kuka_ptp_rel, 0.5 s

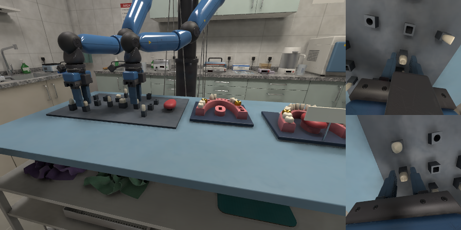R joints 11 33 59 0 -91 -101, 616 -319 948, 0 0 -100, -100 0 0, 33. L joints -36 38 49 0 -87 126, 541 -120 949, 0 0 -100, 100 0 0, 33. Torso joints 822. Base. Camera 1149 183 1151, -90 -21 -38, -22 97 0

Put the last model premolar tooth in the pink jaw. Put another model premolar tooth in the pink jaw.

R: PTP_REL {A1 0.05, A2 0.11, A3 -0.15, A4 0.01, A5 0.01, A6 -0.04}
R: GRIP(0.3)
L: PTP_REL {A1 -0.02, A2 0.21, A3 -0.49, A4 0.00, A5 0.23, A6 0.01}
L: GRIP(0.1)
